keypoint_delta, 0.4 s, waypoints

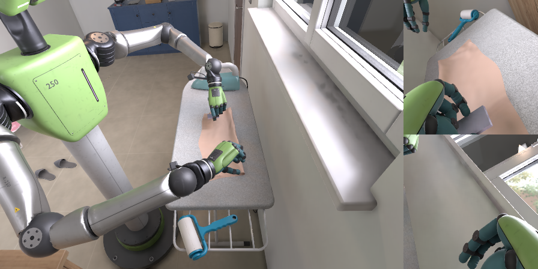R 76 530 429, 67 70 22, 39 -59 70, 24, tips 11 9 125, 23 49 124, 6 49 123, -10 43 56, -22 42 51. L 6 624 763, 0 100 -5, -6 5 100, 15, tips 17 -26 106, 18 -67 108, 7 -45 63, -10 -42 56, -22 -42 51. Camera 1547, -6 69 72, 100 8 0

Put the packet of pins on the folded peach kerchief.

R500500500498503497502497503t500500500i499501500m500500500r500500499l500500500 L508511430503499485500500515t501497499i501504499m500500500r500500501l500500500
